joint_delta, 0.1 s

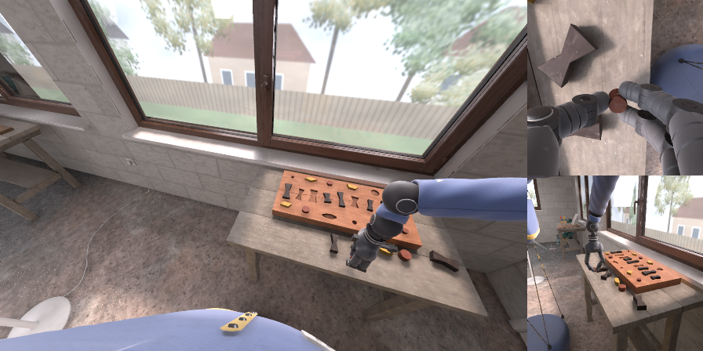R joints 96 48 -124 135 -66 -17 -3, 489 -243 61, 0 0 -100, -100 9 0, 8, tips 0 -17 176, 15 13 177, -15 14 178. Torso joints 708. Base. Camera 133 17 786, 68 21 -71, 29 -96 -1

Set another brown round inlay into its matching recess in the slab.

R525497517452492557464492t500507498i500495498m500493497 B500500500
